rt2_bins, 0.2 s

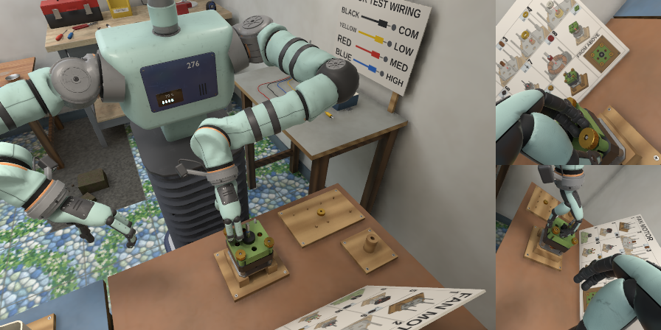R 423 -253 212, 0 0 -100, 51 86 0, 65, tips 12 1 104, 20 78 105, 5 79 105. L 443 -31 122, -1 -1 -100, -100 4 1, 27, tips 12 -19 105, 21 -59 106, 5 -59 105. Base. Camera 833 -146 664, -69 30 -66, 43 90 -5

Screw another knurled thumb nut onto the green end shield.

0 128 128 128 128 128 128 50 128 128 128 128 128 128 128 128 128 128 128 128 129 129 189 169 128 128 128 128 128 128 128 128 128 128 128 128
